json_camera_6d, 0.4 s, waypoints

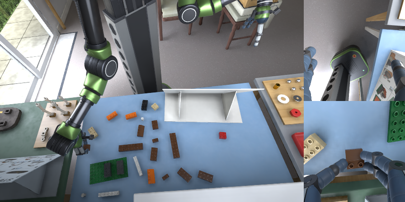R -347 238 846, 4 58 81, 12 80 -58, 23, tips 0 -20 143, 12 18 146, -12 22 147. L 522 -351 858, 10 50 86, 4 86 -51, 126, tips 0 75 145, 12 -74 147, -12 -74 147. Base. Camera 863, -10 -50 -86
{"right": {"position": [-0.347, 0.238, 0.846], "rotation": [0.992, -0.121, 0.040, 0.121, 0.803, -0.583], "gripper": 0.023, "thumb": [0.000, -0.020, 0.143], "index": [0.012, 0.018, 0.146], "middle": [-0.012, 0.022, 0.147]}, "left": {"position": [0.522, -0.351, 0.858], "rotation": [0.994, -0.082, -0.068, 0.036, 0.860, -0.510], "gripper": 0.126, "thumb": [0.000, 0.075, 0.145], "index": [0.012, -0.074, 0.147], "middle": [-0.012, -0.074, 0.147]}, "base": [0.000, 0.000, 0.000]}

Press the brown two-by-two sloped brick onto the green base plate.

{"right": {"position": [-0.345, 0.230, 0.813], "rotation": [0.984, 0.139, -0.109, -0.177, 0.751, -0.636], "gripper": 0.008, "thumb": [0.000, -0.002, 0.137], "index": [0.012, 0.004, 0.140], "middle": [-0.012, 0.002, 0.140]}, "left": {"position": [0.523, -0.351, 0.858], "rotation": [0.994, -0.082, -0.067, 0.036, 0.859, -0.510], "gripper": 0.126, "thumb": [0.000, 0.075, 0.145], "index": [0.012, -0.074, 0.147], "middle": [-0.012, -0.074, 0.147]}, "base": [0.000, 0.001, 0.001]}
